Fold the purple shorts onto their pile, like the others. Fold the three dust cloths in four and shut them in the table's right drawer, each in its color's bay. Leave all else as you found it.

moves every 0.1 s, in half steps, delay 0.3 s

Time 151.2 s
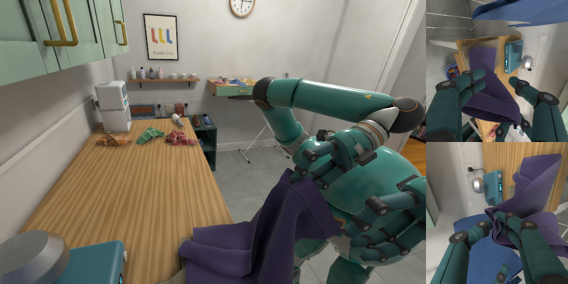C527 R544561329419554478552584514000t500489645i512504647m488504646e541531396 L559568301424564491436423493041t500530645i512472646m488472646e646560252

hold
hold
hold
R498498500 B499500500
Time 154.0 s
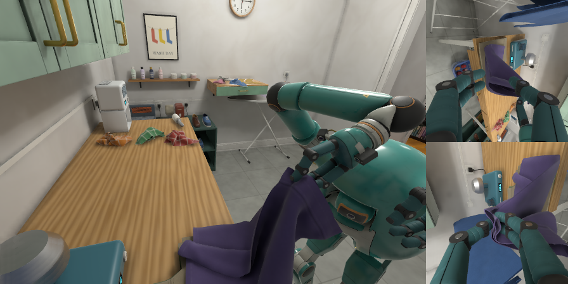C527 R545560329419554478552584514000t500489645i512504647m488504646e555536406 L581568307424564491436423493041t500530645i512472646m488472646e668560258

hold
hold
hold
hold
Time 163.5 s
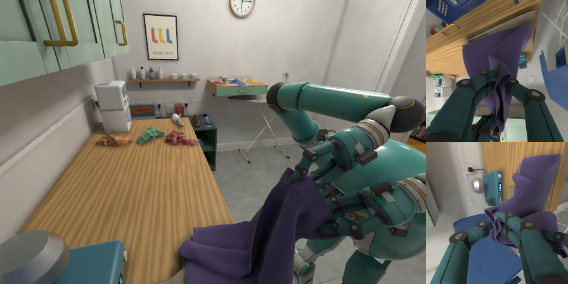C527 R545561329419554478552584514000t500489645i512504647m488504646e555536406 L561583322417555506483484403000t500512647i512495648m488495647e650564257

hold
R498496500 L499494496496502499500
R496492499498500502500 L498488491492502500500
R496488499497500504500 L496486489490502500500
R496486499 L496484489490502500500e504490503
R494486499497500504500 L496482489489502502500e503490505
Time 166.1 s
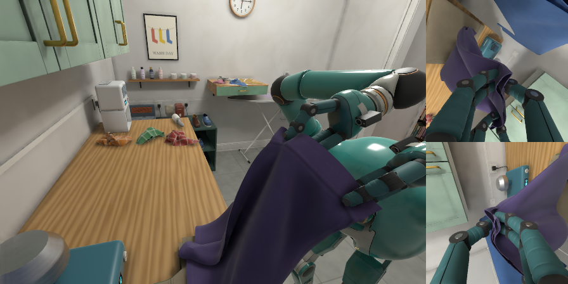C527 R535537327410535475536593502000t500489645i512504647m488504646e559531409 L552550304412545482474424441000t500511646i512495648m488497646e646554261

R492470499497500507500 L487460491475504503500
R492472499497500507500 L485460491475504503500
R494472499495502507500 L485462493477506502500
R494472501495502507500 L485464495477506502500
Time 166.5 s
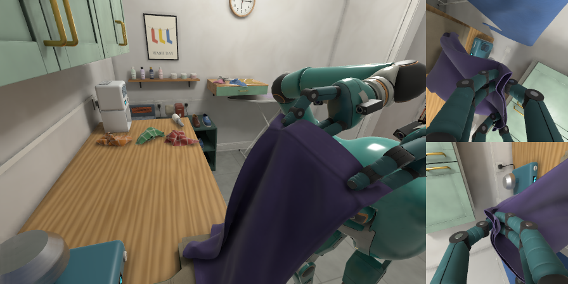C527 R533530327408529474531595498000t500489645i512504647m488504646e559530410 L549540301411539478473414457000t500511646i512495648m488497646e644552263

R494472501495500507500 L487464493477504504500e496486509
R492472500495500505500 L487464493477504504500
R492472499497500506500 L487464495479504504500
R494474499497500507500 L484466497479504502500
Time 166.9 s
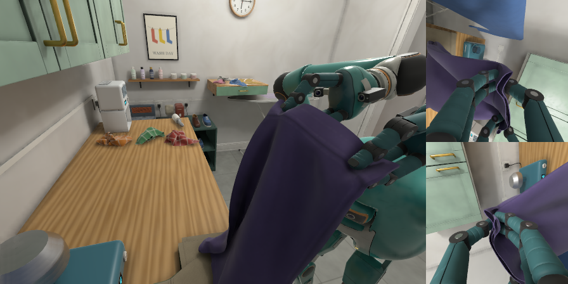C527 R532524327407524474526596495000t500489645i512504647m488504646e561529410 L545532299409534475473407474000t500511646i512495648m488497646e641550265

R494476499497500507500 L487466495479504502500
R494476499495500505500 L487466495479504502500
R494476499495500505500e497506493 L487466495481504503500
R494478499497502506500 L488464498481504503500
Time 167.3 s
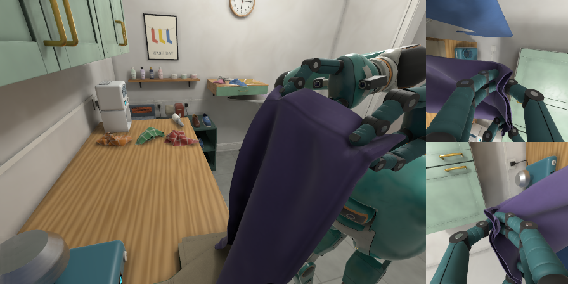C527 R530518326406519473522597492000t500489645i512504647m488504646e562528410 L542524298408528473474404490000t500511646i512495648m488497646e639547267

R494482499497502506500 L488464498483504503500
R496480499497500506500 L490464498489502506500
R496482501497500506500 L492464499492502509500
R496482501 L492464499494502509500
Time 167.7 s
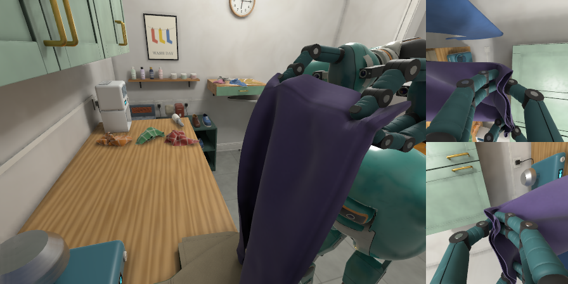C527 R529513326405515473518598490000t500489645i512504647m488503646e562529409 L539516298407522472475403505000t500511646i512495648m488497646e637545269

R496482499497500504500e497504495 L492466499494502509500e499490506
R498484498497500504500e493508493 L492468499494502509500
R496488499497500504500e495508493 L492470500497502507500
R496490499497500504500e498504498 L492474499497500506500
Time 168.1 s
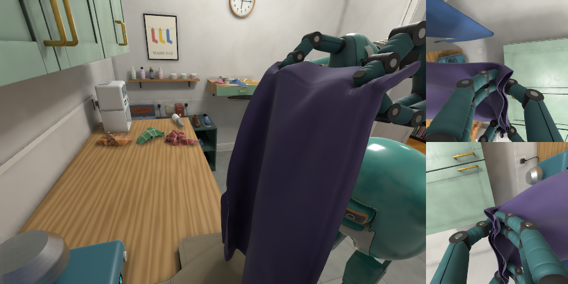C527 R528509326404512473515598488000t500489645i512503647m488503646e563528409 L537508297405516472481402511000t500511646i512495648m488497646e636544271

R498490500e500500498 L494476499497500506500
L498484502
hold
L500500500
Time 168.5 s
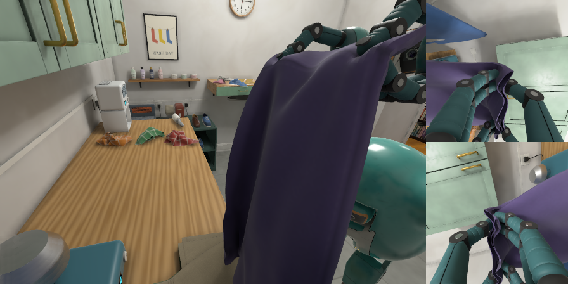C527 R527506326404509473513598486000t500489645i512503647m488503646e562529408 L535502297404510472486402514000t500511646i512495648m488497646e635542273

hold
hold
hold
hold
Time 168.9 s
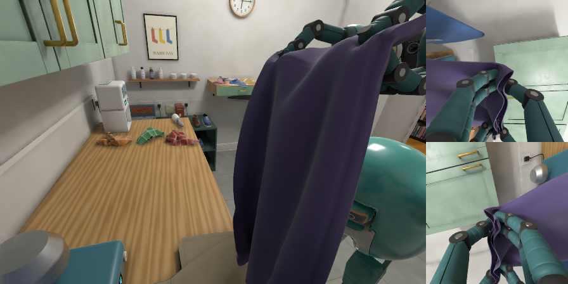C527 R527506326404509473513598486000t500489645i512504647m488503646e562529407 L535501297404509473486402514000t500511646i512495648m488497646e634542273

hold
hold
hold
hold
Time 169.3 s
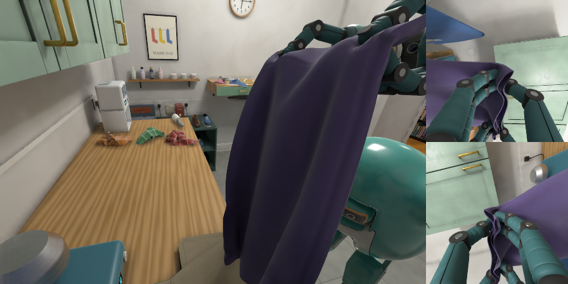C527 R527506326404509473513598486000t500489645i512503647m488503646e562529407 L535501297404509473486402514000t500511646i512495648m488497646e634542273

hold
hold
hold
hold
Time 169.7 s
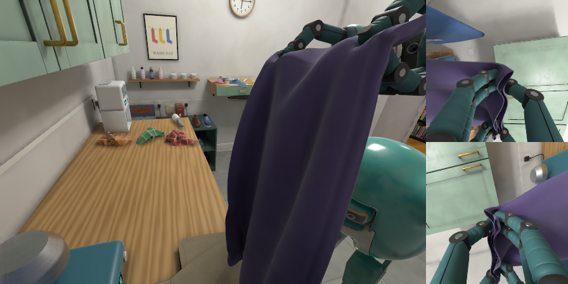C527 R527506326404509473513598486000t500489645i512503647m488503646e562529407 L535501297404509473486402514000t500511646i512495648m488497646e634542273

hold
hold
hold
hold
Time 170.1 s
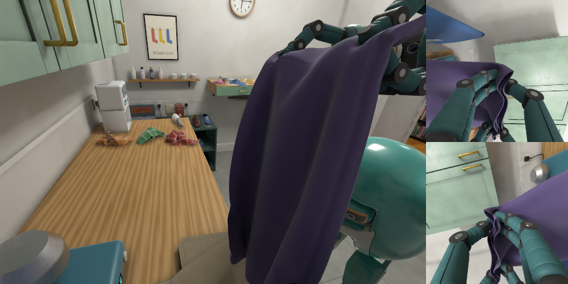C527 R527506326404509473513598486000t500489645i512503647m488503646e562529407 L535501297404509472486402514000t500511646i512495648m488497646e634542273

hold
hold
hold
hold
